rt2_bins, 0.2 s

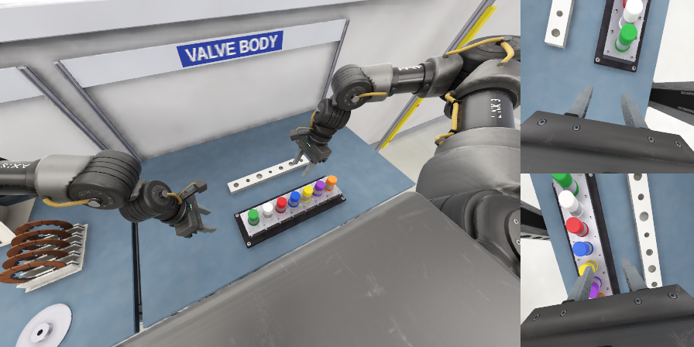R 409 -329 172, 0 27 -96, 100 0 0, 51. L 370 23 143, 0 -40 -92, -100 1 0, 51. Base. Camera 117 -32 655, 54 -26 -80, -43 -90 0

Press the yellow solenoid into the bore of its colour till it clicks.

0 154 132 137 128 128 128 137 128 128 128 128 128 128 138 128 128 128
